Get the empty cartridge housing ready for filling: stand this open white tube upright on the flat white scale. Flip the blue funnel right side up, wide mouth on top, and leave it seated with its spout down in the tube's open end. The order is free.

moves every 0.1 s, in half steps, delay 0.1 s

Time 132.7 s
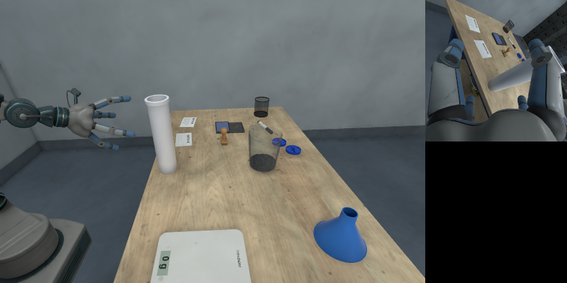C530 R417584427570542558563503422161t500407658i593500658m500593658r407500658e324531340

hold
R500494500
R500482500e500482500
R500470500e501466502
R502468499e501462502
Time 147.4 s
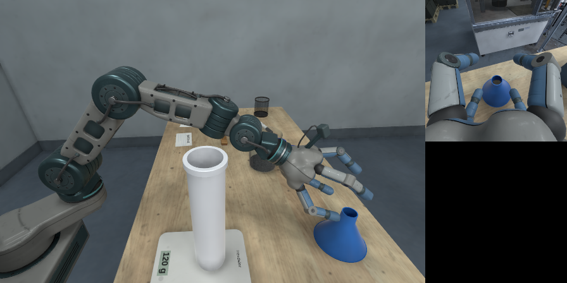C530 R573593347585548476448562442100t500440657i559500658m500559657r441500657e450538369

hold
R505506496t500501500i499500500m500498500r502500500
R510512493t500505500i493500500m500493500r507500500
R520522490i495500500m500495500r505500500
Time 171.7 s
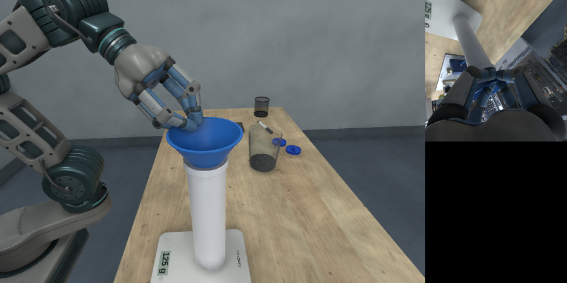C530 R489545344567573482572431489002t500489656i510500656m500511656r490500656e384527355

Rt500498500i502500500m500502500r498500500
Rt500496500i504500500m500504500r496500500
Rt500489500i510500500m500511500r490500500
Rt500485500i515500500m500516500r485500500
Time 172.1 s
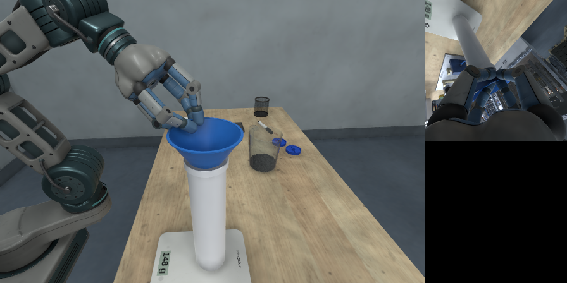C530 R489545344567573482572431489009t500486657i514500657m500514657r486500657e384527355

Rm500513500
Rt500495501i507500501m500506501r493500501
Ri501500501r498500501
hold
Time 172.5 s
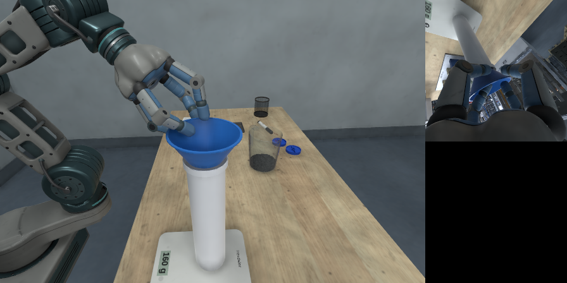C530 R489545344567572482572431489036t500473657i527500657m500527657r473500657e384527355

Rm500499500r501500500
hold
R498498501t500499500i501500500m500501500r499500500
R495492504m500501500r499500500
R490480509499500498500i502500500
R488470514498500494500t500499500m500501500
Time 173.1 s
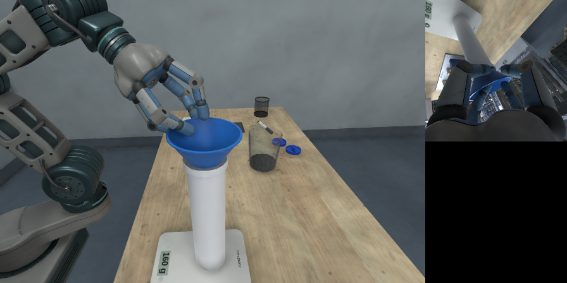C530 R489544344567572482572431489036t500472658i527500658m500527658r472500658e384527356

R483464520498500492500t500495500i506500500m500505500r495500500
R475462520498500494500m500505500
R463464522498500494500t500490500i510500500m500511500r489500500
R444472523t500482500i518500500m500519500r481500500
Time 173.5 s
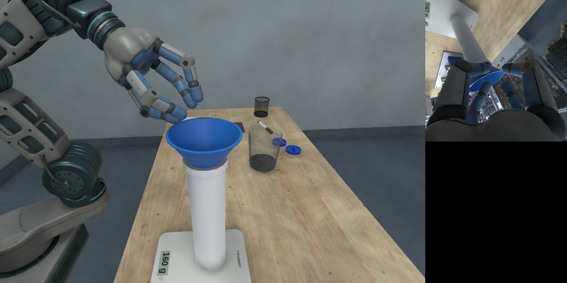C530 R484536348570569482569428490045t500468658i532500658m500532658r468500658e380526362

R429480521t500491500i509500500m500510500r490500500
R421486522t500485500i516500500m500516500r484500500
R430492517t500485500i516500500m500515500r485500500
R450494513r486500500
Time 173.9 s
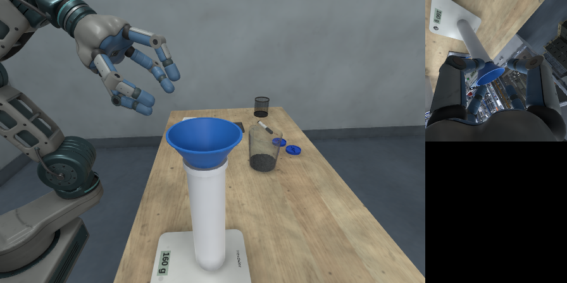C530 R472532352571568482567427491072t500454658i545500658m500546658r454500658e372527368

R473498506
R490500501
hold
hold
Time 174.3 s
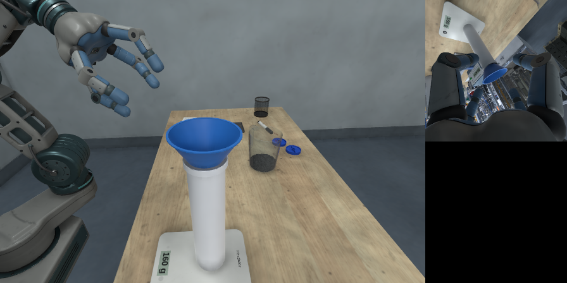C530 R464531354571568481568427491099t500441658i559500658m500559658r441500658e366527371

hold
hold
hold
hold
